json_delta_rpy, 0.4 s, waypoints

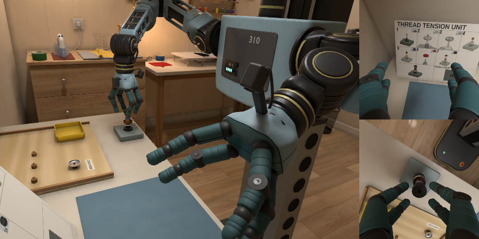R 365 -289 102, 0 0 -100, -51 86 0, 36, tips 18 -26 131, 19 26 131, -19 26 131, -19 -26 131. L 479 360 250, 88 9 -47, 11 -99 0, 112, tips 19 66 131, 19 -66 131, -19 -66 131, -19 66 131. Base. Camera 603 543 428, -44 -81 -38, -89 46 6

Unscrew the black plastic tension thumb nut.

{"right": {"position": {"x": 8.4, "y": 5.8, "z": 0.0}, "rotation": {"roll": 0.1, "pitch": -0.1, "yaw": 0.0}, "thumb": {"thumb_x": -0.2, "thumb_y": -0.4, "thumb_z": -0.1}, "index": {"index_x": 0.0, "index_y": 0.2, "index_z": 0.1}, "middle": {"middle_x": 0.0, "middle_y": 0.0, "middle_z": -0.1}, "ring": {"ring_x": 0.0, "ring_y": 0.0, "ring_z": -0.1}}, "left": {"position": {"x": 0.1, "y": 0.0, "z": 0.0}}, "base": {"forward": -0.1, "left": 0.1, "turn_left": 0.0}}
